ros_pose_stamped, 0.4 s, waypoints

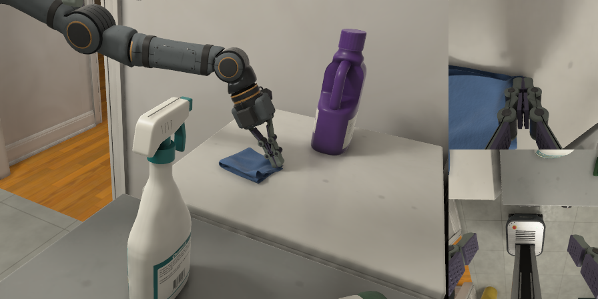R 607 34 359, 0 0 -100, 0 -100 0, 106. L 769 375 24, 53 5 -85, 85 0 53, 0. Camera 988 -409 432, -36 82 -44, 90 43 7
right_pose: {position: {x: 0.6065, y: 0.0341, z: 0.3590}, orientation: {x: -1.000, y: 0.000, z: 0.001, w: 0.001}}
right_gripper: {position: 0.1059}
left_pose: {position: {x: 0.7694, y: 0.3750, z: 0.0239}, orientation: {x: 0.674, y: 0.686, z: 0.212, w: 0.176}}
left_gripper: {position: 0.0000}

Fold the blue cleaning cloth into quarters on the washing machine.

right_pose: {position: {x: 0.6063, y: 0.0342, z: 0.3591}, orientation: {x: -1.000, y: 0.000, z: 0.001, w: 0.000}}
left_pose: {position: {x: 0.7695, y: 0.3752, z: 0.0189}, orientation: {x: 0.674, y: 0.686, z: 0.212, w: 0.176}}
